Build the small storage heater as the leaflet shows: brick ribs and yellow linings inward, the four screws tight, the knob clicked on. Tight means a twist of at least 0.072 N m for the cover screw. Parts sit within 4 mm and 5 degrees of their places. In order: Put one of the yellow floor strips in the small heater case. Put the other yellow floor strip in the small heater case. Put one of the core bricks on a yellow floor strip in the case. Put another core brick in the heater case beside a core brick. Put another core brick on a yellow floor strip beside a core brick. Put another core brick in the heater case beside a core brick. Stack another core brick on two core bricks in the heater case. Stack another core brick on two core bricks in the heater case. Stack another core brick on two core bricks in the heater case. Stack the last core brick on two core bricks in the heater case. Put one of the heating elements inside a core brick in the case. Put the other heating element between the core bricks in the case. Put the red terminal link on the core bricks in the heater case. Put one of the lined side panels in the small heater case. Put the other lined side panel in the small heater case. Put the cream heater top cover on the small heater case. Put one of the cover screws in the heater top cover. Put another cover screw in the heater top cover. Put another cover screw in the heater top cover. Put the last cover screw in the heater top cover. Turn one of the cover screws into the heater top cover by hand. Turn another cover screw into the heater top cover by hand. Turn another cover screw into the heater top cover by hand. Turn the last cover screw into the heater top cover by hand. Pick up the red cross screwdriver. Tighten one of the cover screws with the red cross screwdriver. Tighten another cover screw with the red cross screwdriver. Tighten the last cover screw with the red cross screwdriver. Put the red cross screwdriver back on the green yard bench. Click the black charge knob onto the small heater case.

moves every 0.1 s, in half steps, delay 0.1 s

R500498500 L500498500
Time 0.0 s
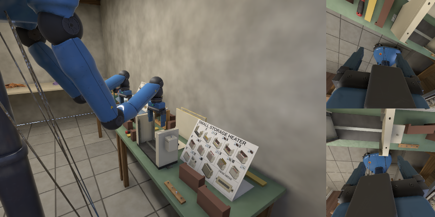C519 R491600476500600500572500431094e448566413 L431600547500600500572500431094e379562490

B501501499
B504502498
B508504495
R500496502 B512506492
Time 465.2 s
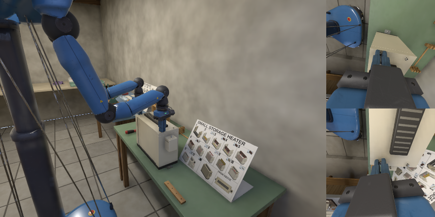C519 R499612476500600500575500566008e437565427 L456612545500600500589500546008e384565513

R500496498500608500500 L500496500500608500500
R500494498500608502500 L500496500500608500500
R500494498500610502500 L500496500500610500500
R498494498500610500500 L500496500500610500500
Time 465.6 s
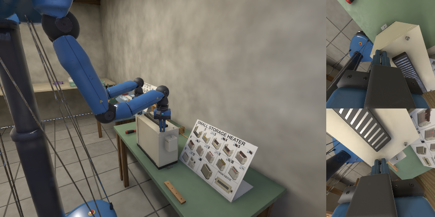C519 R499612476500600501600500500008e437565427 L456612545500600500597500475008e384565513

R498494498500608500500 L500496500500608500500
R498494498500608502500 L500496500500608500500
R498494498500610502500 L500496500500608500500
R498494498500608502500 L502496500500608500500
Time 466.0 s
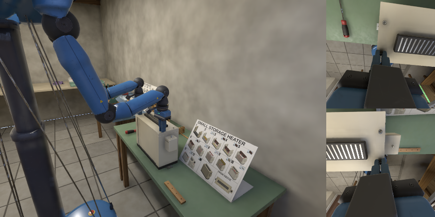C519 R500612476501600500558500419008e437565427 L456612545499600500537500407008e384565513

R498494498500608502500 L502496500500610500500
R498494498500610502500 L502496500500610498500
R496494499500608502500 L502496500500608498500
R496494499500608502500 L502496500500608498500
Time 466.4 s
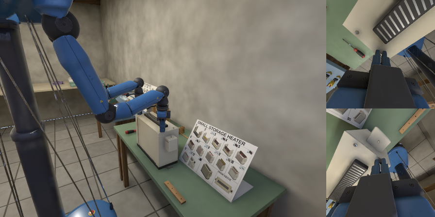C519 R500612476501600500479500402008e437565427 L456612545500600500456500410008e384565513

R496494501500608502500 L502496500500610498500
R496494501500610502500 L502496500500610500500
R496494501500610500500 L502496498500608500500
R498494500500608500500 L502496498500608498500
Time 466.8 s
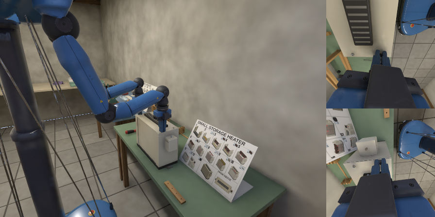C519 R500612476500600500413500450008e437565427 L456612545500600501404500473008e384565513

R498494500500608502500 L502496498498610498500
R498494500500608502500 L500496498498610498500
R498494500500608500500 L500496498500610498500
R498494500500602500500 L500496498500600500500
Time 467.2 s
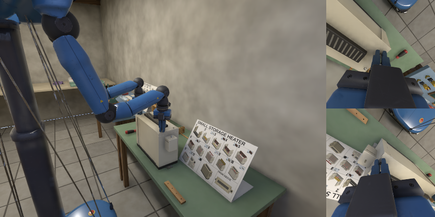C519 R499612476500600499402500521008e437565428 L456612545500600500410500544008e384565513

R498494500500564500500 L500494498500562500500
hold
hold
hold
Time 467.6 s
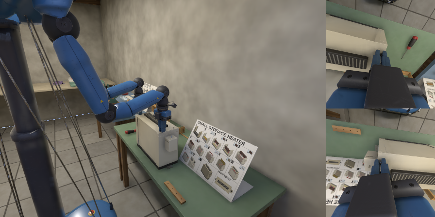C519 R499612476500600499424500564008e437565428 L456612545500600500441500581008e384565513

R500494500502500500515 L500494498500500500514
R500494500502500500512 L500494498500500500512
hold
hold
L500496500
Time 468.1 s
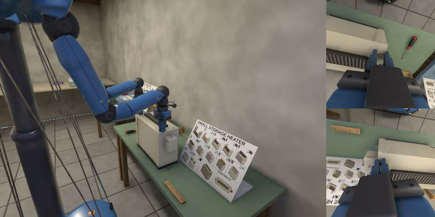C519 R499612476500600500424500564015e437565427 L456612545500600500441500581022e384565513

hold
R498496500500474500500 L500496500500476500500
R500496500500430500500 L500496500500432500500
R500496500500402500500 L498496500500400500500
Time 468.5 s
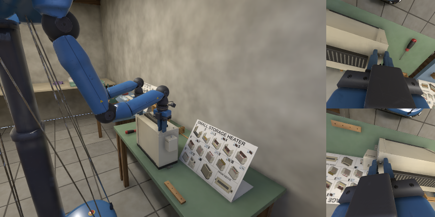C519 R499612476500600500414500552020e437565427 L456612545500600500430500571020e384565513

R500496498500394500500 L498496500500392500500
R500496498500392500500 L500494500500392500500
R500494500500390500500 L500494500500390500500
R500494500500390500500 L500496500500390500500
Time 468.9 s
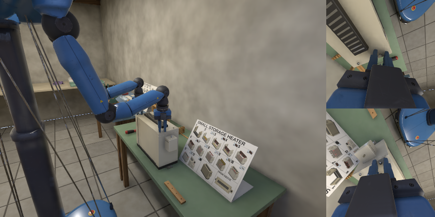C519 R499612476500600500401500483020e437565427 L456612545500600500400500507020e384565513

R500496500500392500500 L500496500500392500500
R500496500500392500500 L500496500500392500500
R498496500500390500500 L500496500500392500500
R498494500500392500500 L498496500500392500500
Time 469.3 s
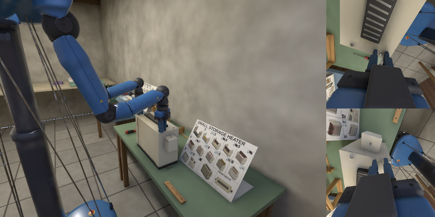C519 R499612476500600500456500410020e437565427 L456612545500600500435500424020e384565513

R500496500500392500500 L498494500500390500500
R500496500500390500500 L500494500500390500500
R500496500500390500500 L500496500500392500500
R500494500500392500500 L500496498500392500500
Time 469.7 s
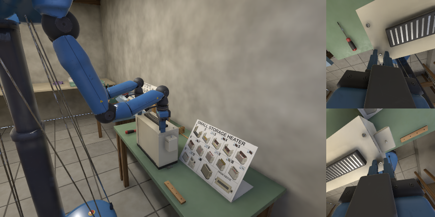C519 R499612476500600500527500404020e437565427 L456612545500600500503500400020e384565513

R500496500500392500500 L500496500500390500500
R500496500500392500500 L500494500500392500500
R500496498500392500500 L500494500500392500500
R500494498500390500500 L500496500500392500500
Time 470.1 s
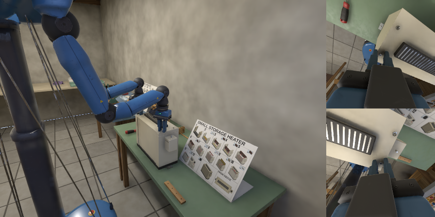C519 R499612476500600500590500456020e437565427 L456612545499600500576501435020e384565513

R498494500500390500500 L500496500500392500500
R500496500500392500500 L500494500500390500500
R500496500500392500500 L500494500500390500500
R500494500500390500500 L500496500500392500500
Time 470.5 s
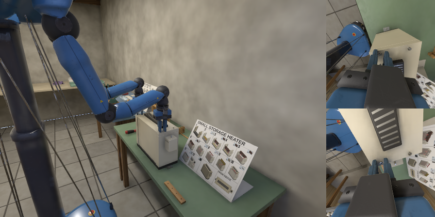C519 R499612476500600500589500546020e437565427 L456612545499600500597501524020e384565513

R500494500500392500500 L500496500500392500500
R500496500502392500500 L500496500500390500500
R500496500502392500500 L500494498502390500500
R500496500500392498500 L500494498502392500500
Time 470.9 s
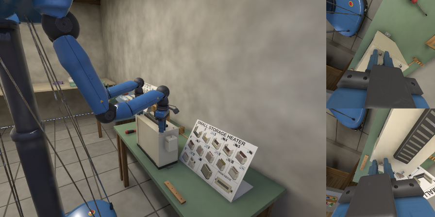C519 R499612476499600500525500597020e437565428 L456612545500600499547501588020e384565513

R500494500500390498500 L500496500500392500500
R498494500500416500500 L498496500500416500500
R498496500500460500500 L498496500500460500500
L500496500
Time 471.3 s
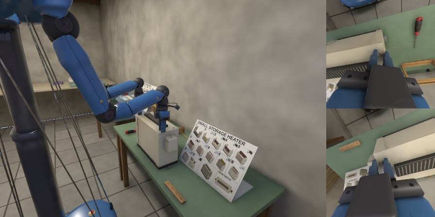C519 R499612476500600500458500591020e437565428 L456612545500600500481500598020e384565513

R500496498
hold
R500496500500502500480 L500494498500500500480
hold
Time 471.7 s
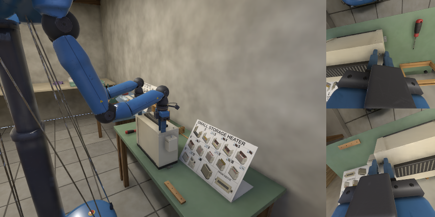C519 R499612476500600500457500590020e437565427 L456612545500600499480501598020e384565513

L500496500
hold
hold
hold
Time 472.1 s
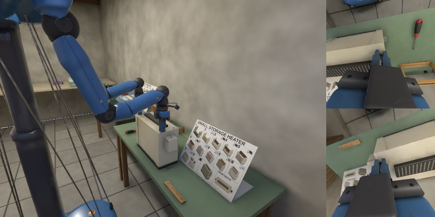C519 R499612476500600500457500590008e437565427 L456612545500600500480500598008e384565513

hold
hold
R500494500500524500500 L500496498500526500500
R500494500500568500500 L500496498500570500500
R500494500500598500500 L500496498500600500500
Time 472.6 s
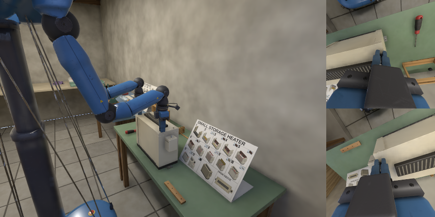C519 R499612476500600500471500596008e437565427 L456612545500600500495500600008e384565513

R500494500500608500500 L498496500500608498500
R500494500500610500500 L498496500500608498500
R500494500500608500500 L498496500500608500500
R500494498500608500500 L498494500500608502500
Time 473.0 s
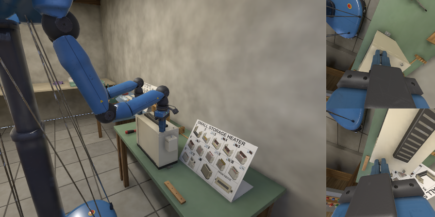C519 R499612476500600500551500586008e437565428 L456612545500600500570500571008e384565513

R500494498500610500500 L500494500500608502500
R500494498500610500500 L500494500500608500500
R500494498500608500500 L500494500500610500500
R500494498500608500500 L500494500500610500500
